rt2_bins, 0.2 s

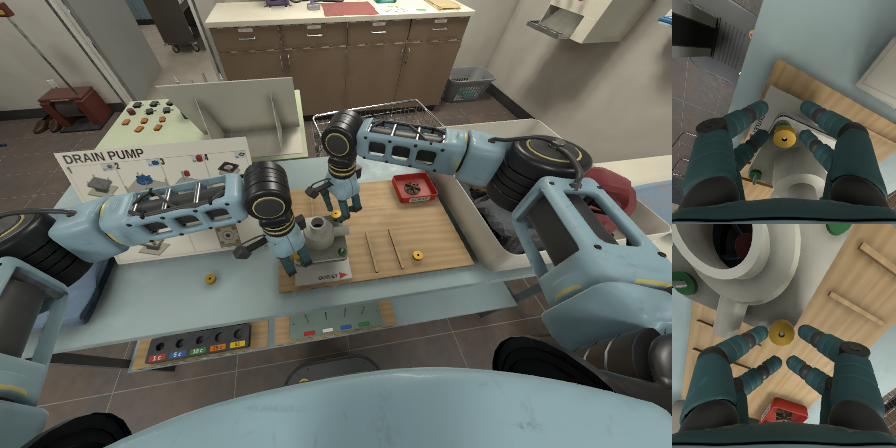R 496 -80 118, -1 0 -100, 89 45 0, 30, tips 18 -24 130, 19 22 131, -19 10 126, -19 -10 126. L 373 56 117, 0 0 -100, 89 45 0, 32, tips 19 25 131, 19 -24 131, -19 -26 131, -19 26 131. Base. Head -9 54. Camera 126 -11 583, 57 -9 -82, -15 -99 0

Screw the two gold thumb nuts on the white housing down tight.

0 132 133 128 129 127 219 181 128 128 129 128 129 128 128 134 130 128 122 130 124 123 128 128 128 219 179 128 128 128 128 128 128 128 128 128 128 128 128 128 128 128 128 128
